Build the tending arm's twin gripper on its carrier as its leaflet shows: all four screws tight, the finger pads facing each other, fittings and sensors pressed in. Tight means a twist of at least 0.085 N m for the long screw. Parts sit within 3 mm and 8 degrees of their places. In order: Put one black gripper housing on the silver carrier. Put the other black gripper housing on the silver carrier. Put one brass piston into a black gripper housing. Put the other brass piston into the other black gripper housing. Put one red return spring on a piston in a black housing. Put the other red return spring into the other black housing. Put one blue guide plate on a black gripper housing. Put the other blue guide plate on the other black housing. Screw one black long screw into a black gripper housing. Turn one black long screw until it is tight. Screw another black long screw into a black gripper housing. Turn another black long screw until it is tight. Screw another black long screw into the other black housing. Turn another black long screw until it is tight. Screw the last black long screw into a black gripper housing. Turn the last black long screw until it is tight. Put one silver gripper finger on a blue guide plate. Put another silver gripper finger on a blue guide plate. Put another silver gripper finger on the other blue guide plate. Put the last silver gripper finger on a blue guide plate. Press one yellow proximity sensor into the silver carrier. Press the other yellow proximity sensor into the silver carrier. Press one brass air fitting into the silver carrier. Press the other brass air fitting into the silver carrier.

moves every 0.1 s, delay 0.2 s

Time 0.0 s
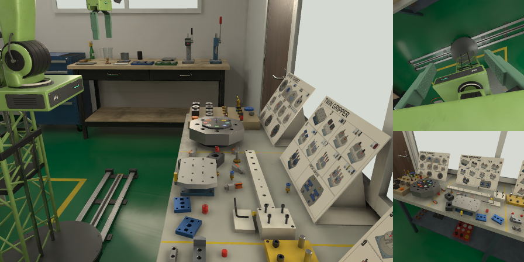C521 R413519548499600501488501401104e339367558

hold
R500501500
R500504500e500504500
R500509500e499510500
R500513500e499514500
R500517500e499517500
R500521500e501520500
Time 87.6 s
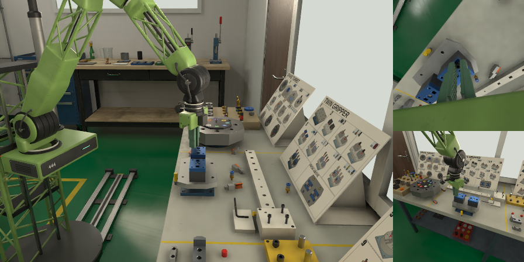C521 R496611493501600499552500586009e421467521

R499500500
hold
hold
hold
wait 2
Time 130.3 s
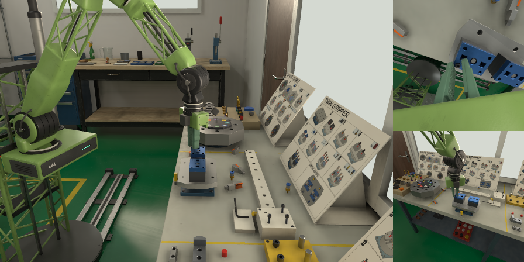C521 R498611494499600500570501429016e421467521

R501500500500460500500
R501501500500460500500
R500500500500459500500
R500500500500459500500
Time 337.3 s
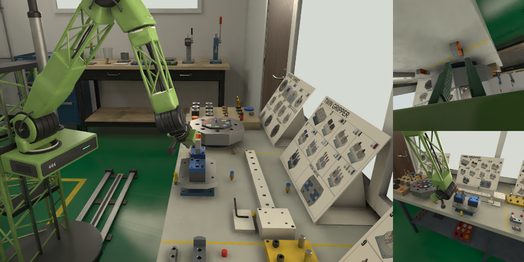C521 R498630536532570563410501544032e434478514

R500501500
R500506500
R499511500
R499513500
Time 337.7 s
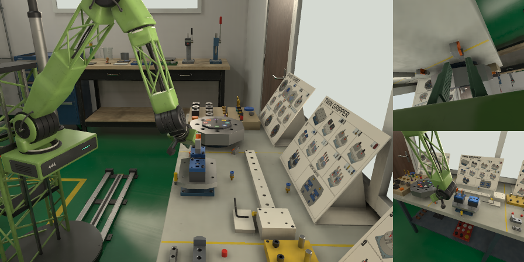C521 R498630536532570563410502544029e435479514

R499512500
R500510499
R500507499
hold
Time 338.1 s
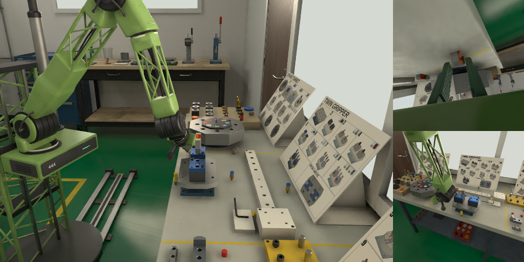C521 R497636536532570564410501544029e438483512

hold
hold
R500500500500500500481
hold
hold
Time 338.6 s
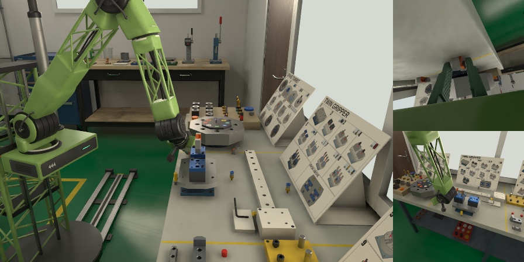C521 R497637536532570563410501544026e439483512

hold
hold
hold
hold
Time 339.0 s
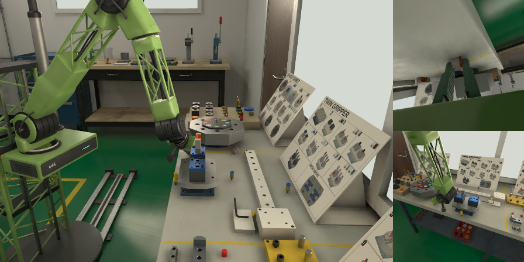C521 R497637536532570563410501544018e439483512

hold
R500493500
R500481500501500500500
R499467499502500501500
R500457498503500503500
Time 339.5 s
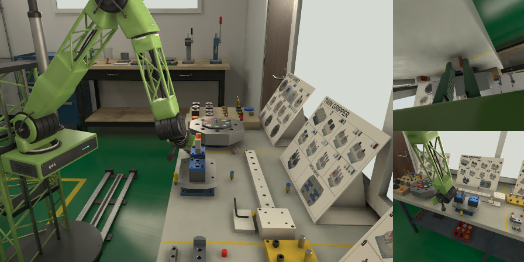C521 R497633536533570564410501544018e436481513

R500450495504499505500
R500446490506498507500
R500445485506498510500
R500447479506498513500
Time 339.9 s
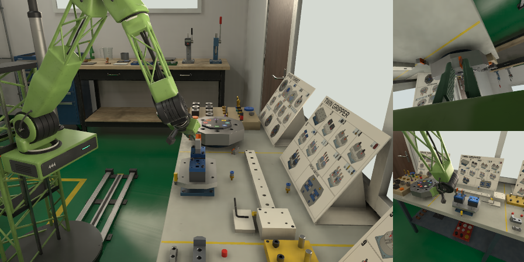C521 R497612533527568568410492543018e423470515

R500452472505498516500
R501459465503498520500
R500466460500498523500
R499474455497499525500
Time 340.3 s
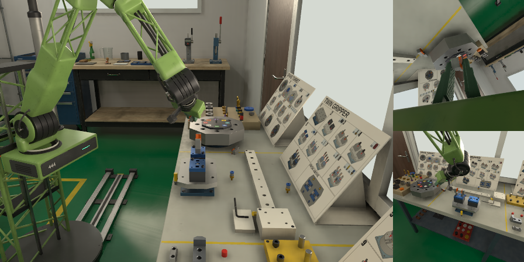C521 R497590521509568573414468540018e417466513

R500483451494500527500
R501490450490501528500
R502496451486502527500
R501500453482503526500
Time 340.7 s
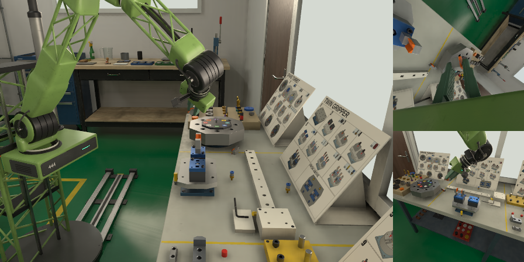C521 R496581500481572566433441545018e423473505

R501505454479504525500
R501509455477505523500
R501512456476507521500
R501515459474508519500
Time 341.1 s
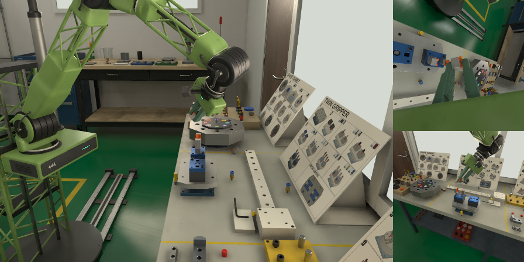C521 R496581479457578546460438568017e433482500

R503518462473508518500
R504520466472508516500
R503522470472509514500
R501522476473509512500
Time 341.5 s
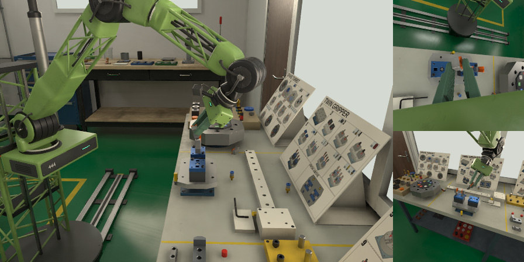C521 R497587462440577521485463592017e442492497

R501521482477507509500
R501519490482505506500
R501513495488503503500
hold
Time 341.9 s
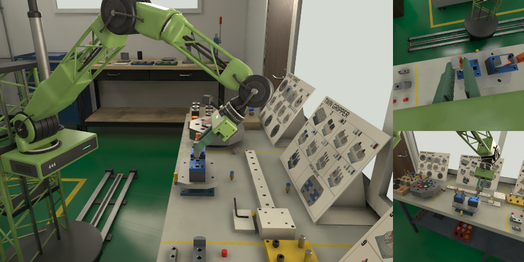C521 R497595455431572503500496600017e449499497

R500502500
hold
hold
hold
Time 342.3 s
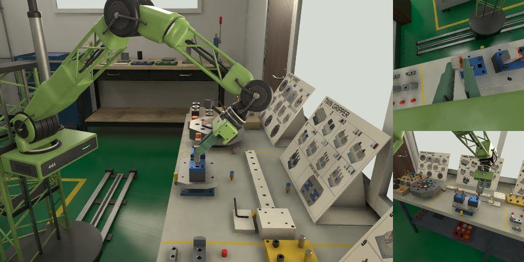C521 R497596454430572501501500600017e450500498

hold
R499501500
R499503500
R500505500
R500506500
R500506500
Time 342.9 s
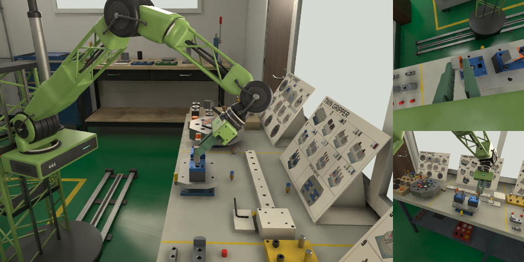C521 R497597454430572501501500600017e450500497

R500506500
R499508500
R498507499
R498504499
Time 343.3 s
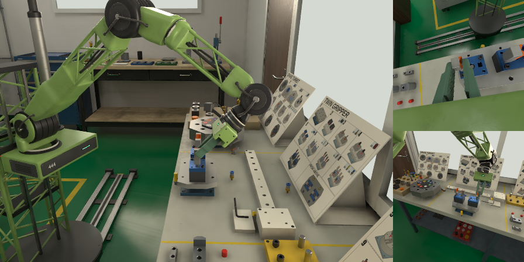C521 R497600454430572501501500600017e451501497

R498504500
hold
hold
R500500500500500500500
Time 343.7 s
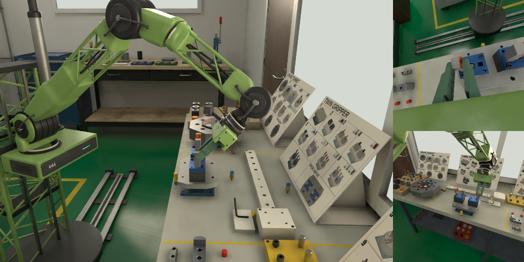C521 R497601454430572501501500600017e451502497

hold
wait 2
R500500500500500500514
R500500500500500500509
hold
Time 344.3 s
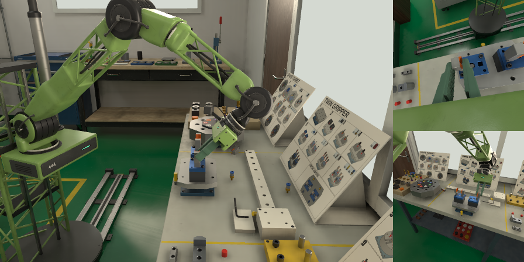C521 R497601454430572501501500600021e451502497

hold
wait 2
R499496500
R498485500
R499476502503499499500
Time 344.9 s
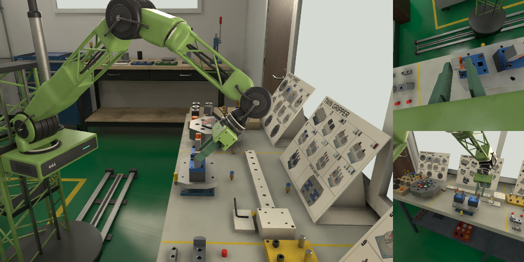C521 R497600454430572501501500600027e451501497

R503475507510496495500
R507481515518492491500
R512490526523490486500
R518501536526489482500
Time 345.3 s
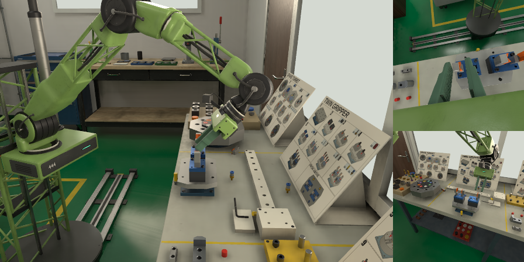C521 R499590459438578509491481598027e446495498

R521505543526489480500
R523506547524489479500
R525508548522490478500
R525509550520491477500
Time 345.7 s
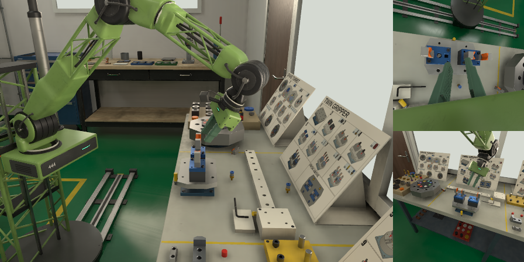C521 R507593475456585528468456584027e442490502

R526511551518492476500
R527513553516493475500
R527515553513494474500
R525517553510496474500
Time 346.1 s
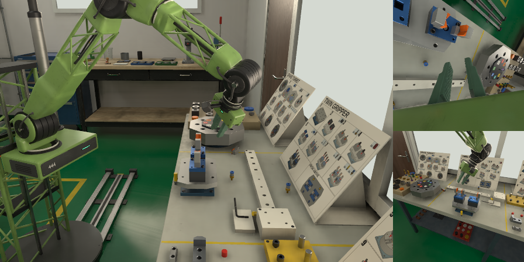C521 R519598497481586547441452565027e440486507

R524520552507497475500
R524525550504498476500
R524530547501499476500
R522535541498500478500
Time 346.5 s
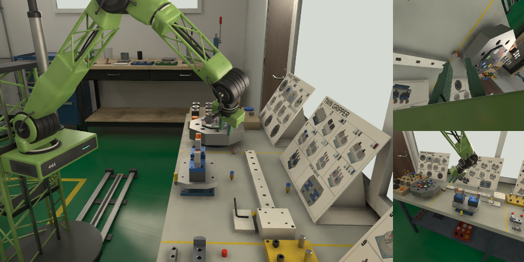C521 R531609522513582556421474556027e440483516

R518539533496500482500
R513540524495501486500
R507535514495501490500
R503525505497501494500
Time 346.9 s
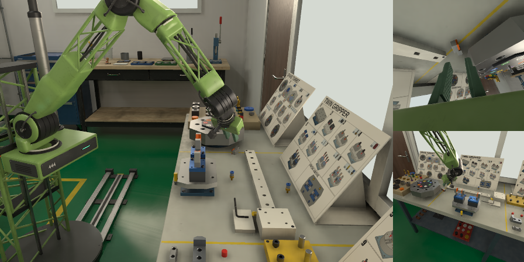C521 R538623534532579552417496556027e445486523

R501512501
hold
hold
R500501500
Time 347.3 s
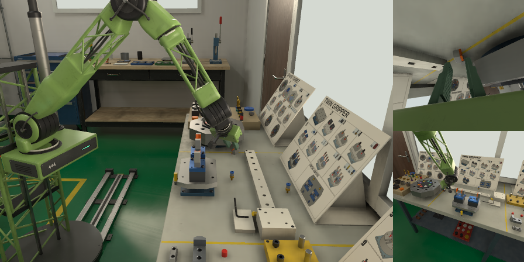C521 R539630536536579550418502557027e448488524

hold
R500500500499500500505
hold
R500500500500500500500
hold
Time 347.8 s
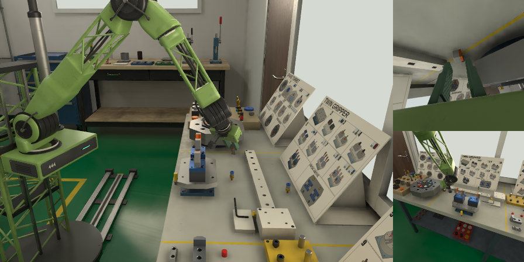C521 R539630536536579549418502557032e448488524

R500501500
R502505504
R504510508501499500503
R506512509501499499503
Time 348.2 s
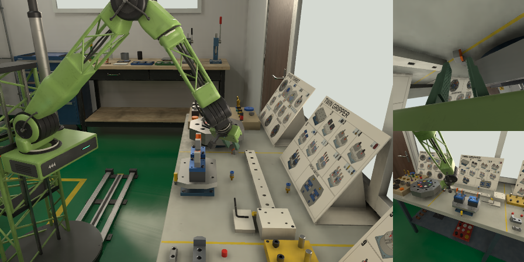C521 R539630536536579550418502557032e449489524

R506512508500500499496
R504510507
R503508505
R501504502
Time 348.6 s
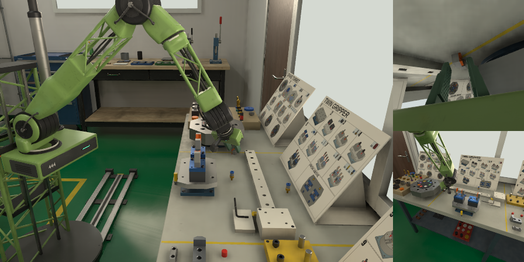C521 R542635540536578550417502556029e453493525

hold
hold
hold
R500500500500500500481
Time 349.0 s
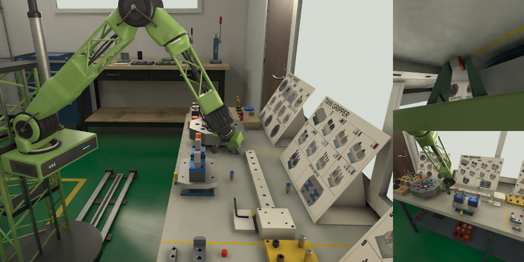C521 R542637540536578550417502556029e453493526

hold
hold
hold
hold
hold
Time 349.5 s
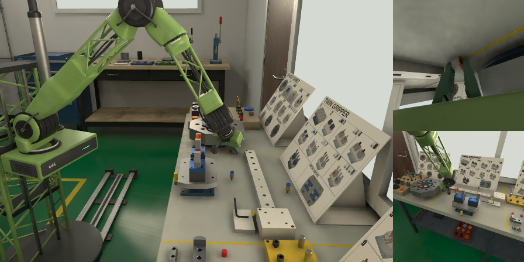C521 R542637540536578550417502556018e453493526

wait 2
R500499500
R500490500
R500478500
R498464497
R496454492
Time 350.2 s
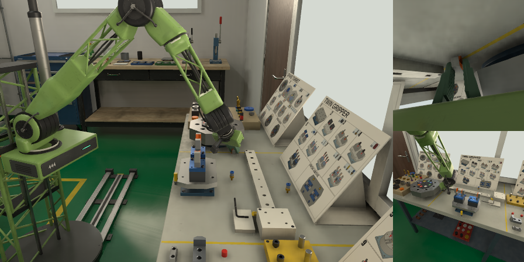C521 R542632540536578550417502556018e451491526

R493448486499497498500
R491448482497494494500
R490452477494490488500
R488456475490486482500
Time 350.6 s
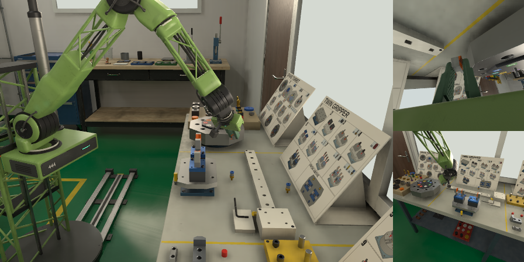C521 R540614536537578550416505554018e438478526

R487463473487484480500
R486469473486483479500
R487475473485483480500
R487479473483484480500
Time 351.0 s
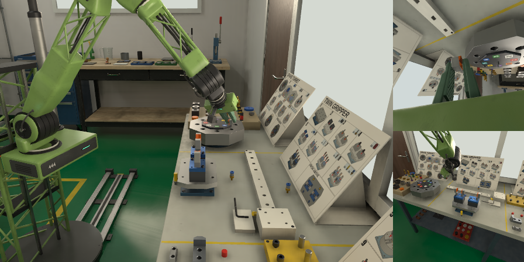C521 R534594523549574546413540527018e423468523

R487481474482485481500
R487485476481485483500
R488488476481486484500
R488490477480487485500
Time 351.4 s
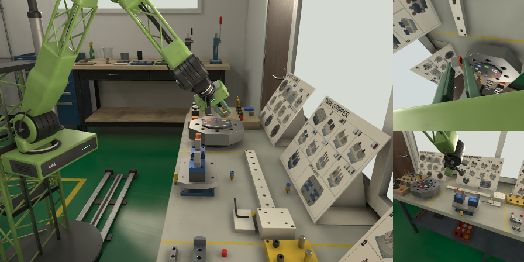C521 R529585512559570540426567493018e412462521

R488490477480488486500
R489491477480488487500
R489494476479488488500
R489495476478488489500
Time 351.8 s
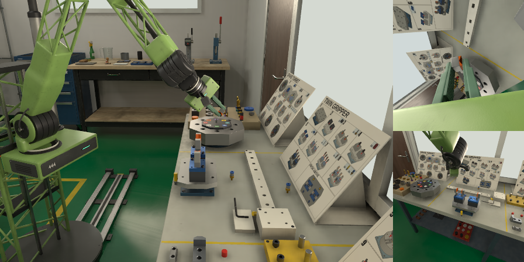C521 R524580502567567531446573458018e405458519

R489494477478489490500
R488496477478490491500
R488498477477490492500
R488499477477490494500
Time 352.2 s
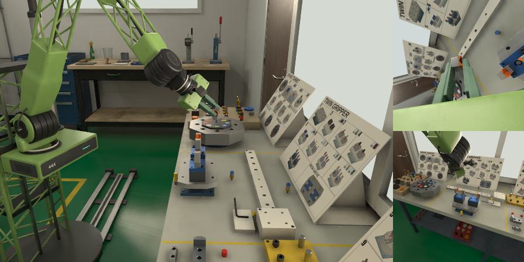C521 R519577493573565522464563431018e399455518

R489499478478490494500
R489501478478491495500
R489503479478491496500
R489504478478491497500
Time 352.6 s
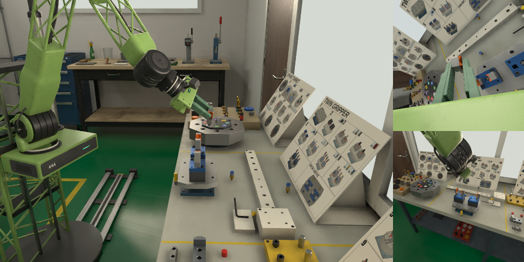C521 R514577484576563512482539410018e395454516

R488508476478492498500
R487513476480493499500
R488525478487496499500
R490536482
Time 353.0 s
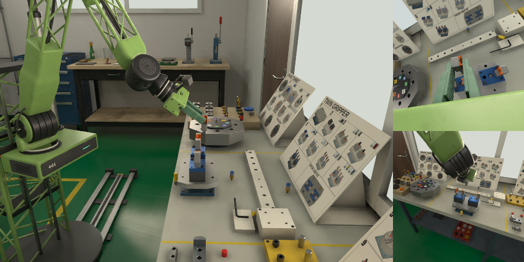C521 R508580474578562501495507400018e394454513

R495536490
R498528496
R499516500
hold
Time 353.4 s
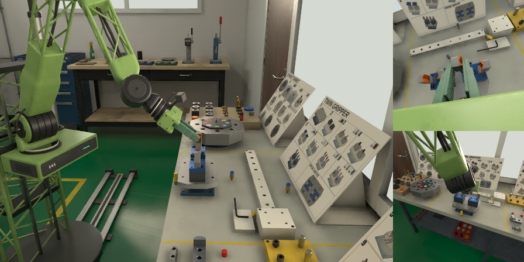C521 R505595468579562498498500400018e402461505

hold
hold
R500500499500499500500
R499501500
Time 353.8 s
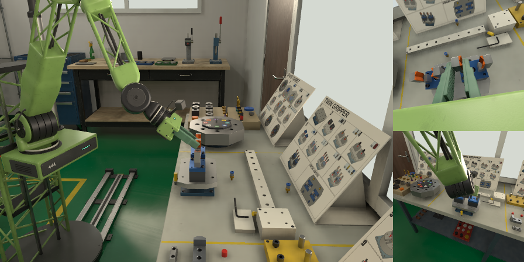C521 R505596468578562498498500400018e403461504

R500503500500498501500
R500504501
R500505500
R500506500
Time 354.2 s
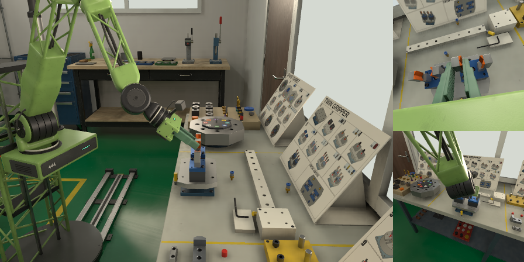C521 R505597468578563500500499400018e403462503

R500506500
R500506500
R500505500
R500505500
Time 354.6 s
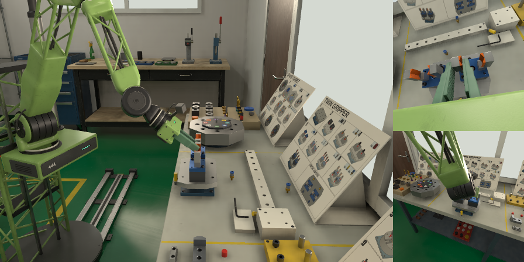C521 R505600468578563500500500400018e405463502

hold
hold
R500500500500500500500
hold
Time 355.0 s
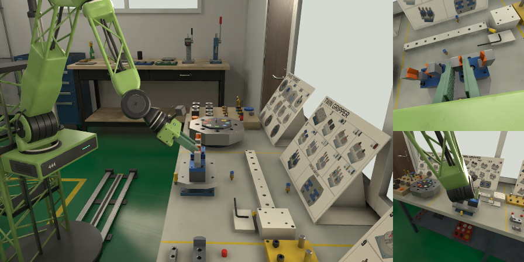C521 R505601468578562499500499400018e406464502

hold
hold
R500500500500500500515
R500500500500500500509
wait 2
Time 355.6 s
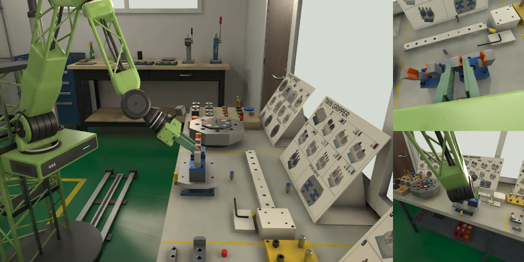C521 R505601468578562499500499400027e406464502

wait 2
R500499500
R500491500
R501480500500500501500
R500472501502498502500
R499471502504497502500
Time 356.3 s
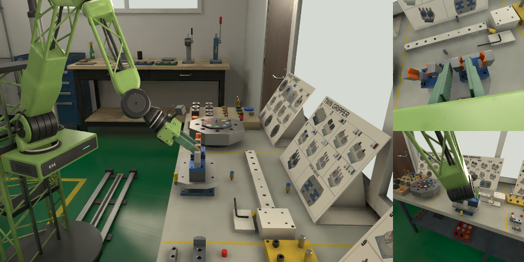C521 R505598468578562500500499400027e403461504

R497481503506495504500
R495491506508494506500
R494498505509493507500
R491499506508493509500
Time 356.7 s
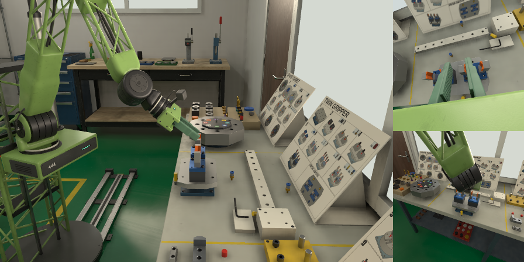C521 R504588469575566508506507400027e397458506

R490502506508494511500
R488505508507494513500
R486509507506494516500
R485512508505495518500
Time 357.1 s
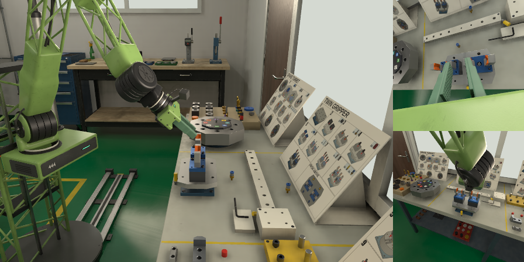C521 R499588472561575525513522403027e396458504

R484515507502496520500
R481519507499497521500
R480523506496499522500
R480529504492501522500
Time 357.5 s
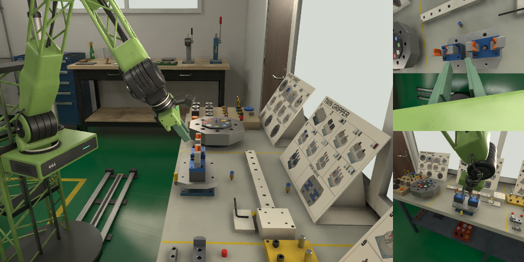C521 R493594475539587531512529405027e400460504

R482536503487502521500
R484540501485502518500
R488542500486503513500
R492539499488503508500
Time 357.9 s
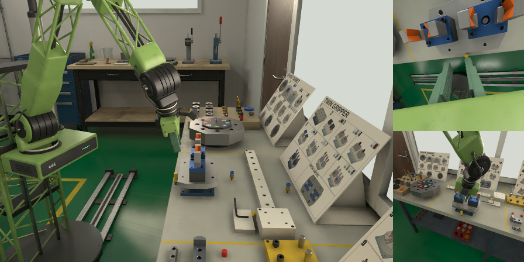C521 R484610477507599515502515401027e410464507

R496532500491502505500
R498521500495501502500
R499510500498500501500
hold
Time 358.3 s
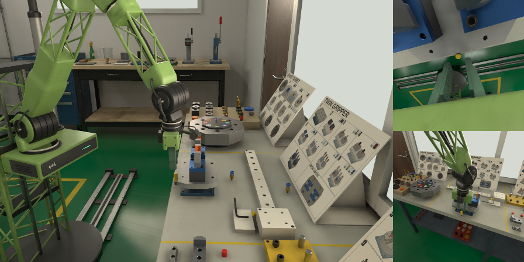C521 R482625476499600502498502400027e419469508

hold
hold
R501506500
R501512500499500499500
